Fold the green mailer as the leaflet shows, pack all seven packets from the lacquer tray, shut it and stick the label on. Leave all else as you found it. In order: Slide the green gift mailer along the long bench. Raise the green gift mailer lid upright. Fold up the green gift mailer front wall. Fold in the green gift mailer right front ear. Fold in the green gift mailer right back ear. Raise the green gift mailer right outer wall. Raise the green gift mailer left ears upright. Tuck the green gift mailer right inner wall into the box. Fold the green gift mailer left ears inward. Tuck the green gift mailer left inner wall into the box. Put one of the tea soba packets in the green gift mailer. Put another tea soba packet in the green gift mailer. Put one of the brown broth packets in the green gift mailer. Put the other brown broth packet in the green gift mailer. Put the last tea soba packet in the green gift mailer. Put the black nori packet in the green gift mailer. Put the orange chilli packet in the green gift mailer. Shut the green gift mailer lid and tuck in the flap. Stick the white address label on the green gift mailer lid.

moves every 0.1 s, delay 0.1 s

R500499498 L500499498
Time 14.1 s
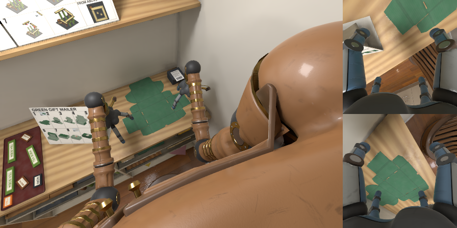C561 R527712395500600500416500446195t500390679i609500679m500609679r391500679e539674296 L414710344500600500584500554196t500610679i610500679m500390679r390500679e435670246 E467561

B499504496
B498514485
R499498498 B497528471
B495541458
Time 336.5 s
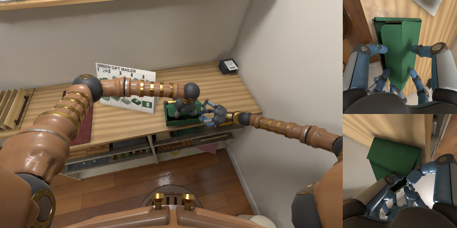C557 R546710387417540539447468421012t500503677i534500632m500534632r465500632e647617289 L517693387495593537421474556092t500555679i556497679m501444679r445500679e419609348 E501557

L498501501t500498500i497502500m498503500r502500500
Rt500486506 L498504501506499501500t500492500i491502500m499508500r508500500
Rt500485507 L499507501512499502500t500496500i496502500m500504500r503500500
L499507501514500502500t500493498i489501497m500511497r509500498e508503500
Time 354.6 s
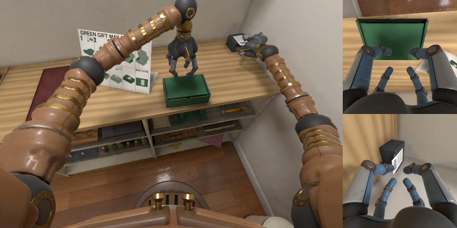C557 R625645480506536593564427525045t500465678i529500678m500530678r471500678e628622310 L512633403500600501441501419069t500544679i544500679m500456678r456500679e424593353 E501557

Rt500503501
Rt500507497i489500495m500488495r512500495
R500505503504500501500t500502500i501500500m500501500r499500500
R503516509510500503500i503500501m500503501
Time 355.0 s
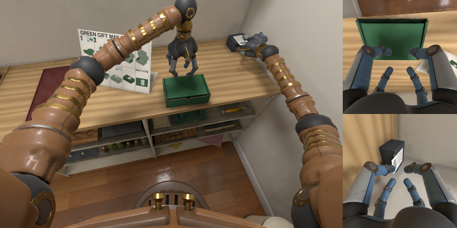C557 R625645481505534594564427523036t500470677i526500676m500526676r475500676e627622310 L512633403500600501441501419069t500544679i544500679m500456678r456500679e424593353 E501557

R505526514514500503500
R505527518515501503500
R504523519513501503500
R501514517
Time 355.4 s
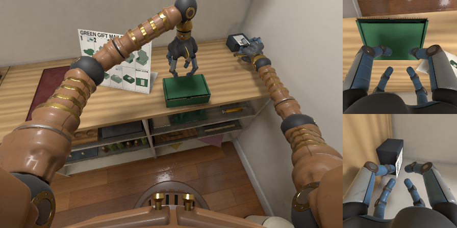C557 R628656490504516599568427509044t500468678i532500678m500532679r468500679e615627317 L512633403500600501441501419069t500544679i544500679m500456678r456500679e424593353 E501557

R500504514503500500500
R499499510
R500498506
hold
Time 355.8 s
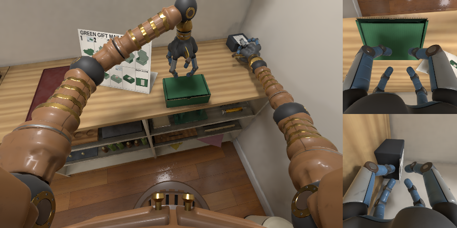C557 R628657495504513599568427507044t500468678i532500678m500532679r468500679e612622323 L512633403500600501441501419069t500544679i544500679m500456678r456500679e424593353 E501557

hold
hold
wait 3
R497499497
R496499496
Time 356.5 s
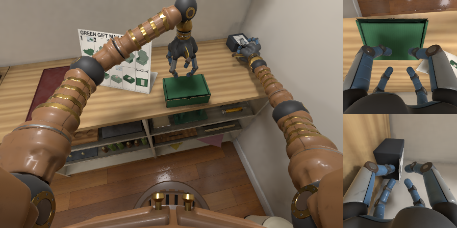C557 R628657495504513599568427507044t500468678i532500678m500532679r468500679e611620325 L512633403500600501441501419069t500544679i544500679m500456678r456500679e424593353 E501557

hold
hold
Rm500499500r501500500
Rt500504500i496500500m500495500r504500500
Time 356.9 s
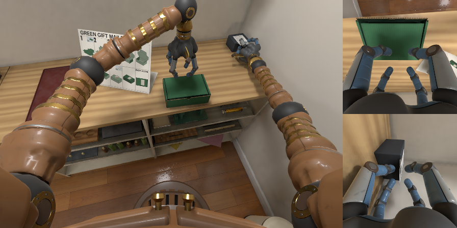C557 R628658495504513599568427507044t500468678i532500678m500532679r468500679e611621324 L512633403500600501441501419069t500544679i544500679m500456678r456500679e424593353 E501557

hold
Rt500504500i496500500m500495500r505500500
Rt500504500i496500500m500495500r505500500
Rt500504500i496500500m500495500r505500500
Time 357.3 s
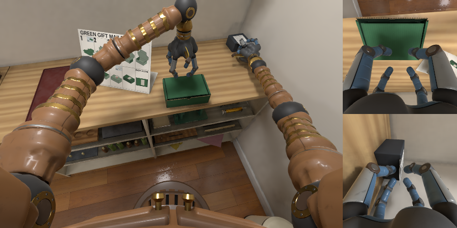C557 R628658495504513599568427507034t500473679i527500679m500526679r473500679e611621324 L512633403500600501441501419069t500544679i544500679m500456678r456500679e424593353 E501557

Rt500504500i496500500m500495500r505500500
Rt500504500i495500500m500494500r505500500
Rt500504500i495500500m500494500r505500500
Rt500504500i495500500m500494500r505500500
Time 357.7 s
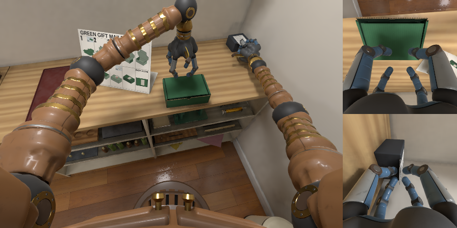C557 R628658495504513599568427507023t500478679i523500679m500521679r478500679e611621324 L512633403500600501441501419069t500544679i544500679m500456678r456500679e424593353 E501557

Rt500504500i495500500m500494499r505500500
Rt500504500i495500500m500494499r505500500
R498498498t500504500i495500500m500494500r506500500
Rt500504500i495500500m500495500r506500500
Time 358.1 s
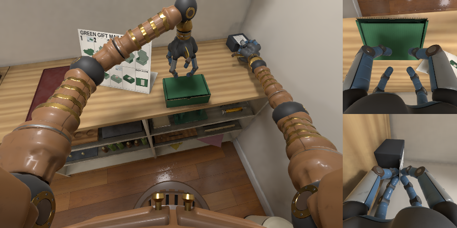C557 R628658495504513599568427507011t500483679i517500679m500514679r484500679e611621324 L512633403500600501441501419069t500544679i544500679m500456678r456500679e424593353 E501557

Rt500504501i495500500m500495500r506500500
Rt500505500i494500499m500499499r507500499
Rt500505500i493500499r503501499
Rt500506499i498500499
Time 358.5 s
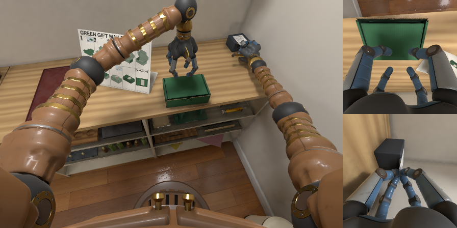C557 R628657495504513599568427507005t500488680i513500680m501512680r488500681e611621324 L512633403500600501441501419069t500544679i544500679m500456678r456500679e424593353 E501557

Rt500506499
Rt500503498i493499496m499493497r508499496
Rt500505496i488498494m499488494r513498493
Rt500508494i485498492m499485492r517499491
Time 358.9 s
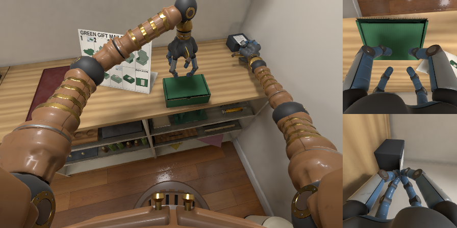C557 R628657495504513599568427507003t500489680i512501680m500512679r488501680e611621324 L512633403500600501441501419069t500544679i544500679m500456678r456500679e424593353 E501557

Ri485499492
hold
hold
Rt500507496i489500494m500490494r513499493
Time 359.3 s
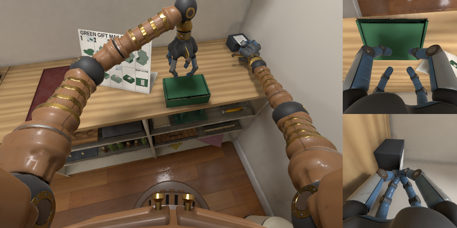C557 R628657495504513599568427507002t500489679i512500679m500511679r489500680e611621324 L512633403500600501441501419069t500544679i544500679m500456678r456500679e424593353 E501557

Rt500506497i490500495m500491495r512499494
R498497497
R498496496
R498493493498500499500r513500492
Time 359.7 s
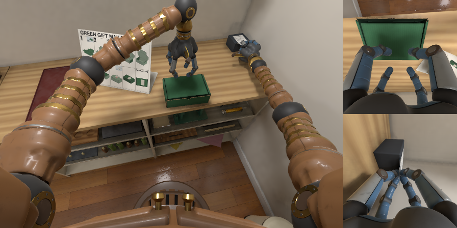C557 R628657495504513599568427507003t500489679i512500680m500511679r489500681e611621324 L512633403500600501441501419069t500544679i544500679m500456678r456500679e424593353 E501557

R497488488496500499500t500507496i488500494m501489494r514500492
R496482483493500498500
R494480480488500497500i490500494m500490495r512499493
R493477475487500497500i489500494m500489494r514499492
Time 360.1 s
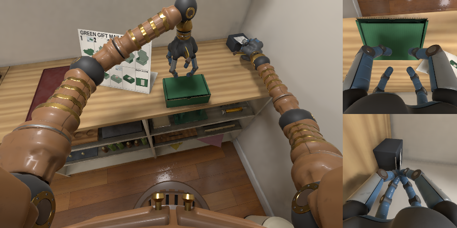C557 R627651489505524597566426515003t500489679i511500680m500511679r489500680e620624316 L512633403500600501441501419069t500544679i544500679m500456678r456500679e424593353 E501557

R493474468489500498500t500508495i488500493m501488493r515499491e530490480
R493470461492499499500t500509495i487500493m501487493r516499491
R495465455495499499500
R496474466i487501493
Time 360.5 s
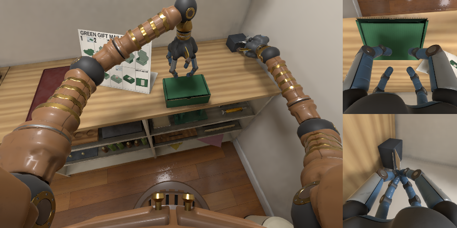C557 R625641475506534594564427523002t500489679i511500680m501511679r489500680e629624307 L512634403500600501441501419069t500544679i544500679m500456678r456500679e424593353 E501557

R497489485
Ri486500492
Rt500507496i489500493m501490494r513500492
Rt500506497i490500494m501491495r512500493
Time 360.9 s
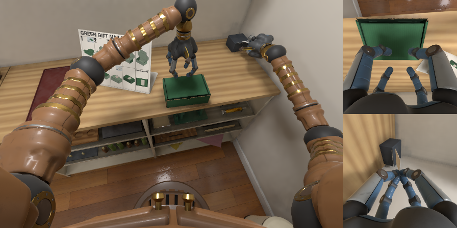C557 R625637469506536593564427524002t500489679i511500680m501511679r489500680e634625300 L512634403500600501441501419069t500544679i544500679m500456678r456500679e424593353 E501557

hold
hold
R500497499
Rt500506496
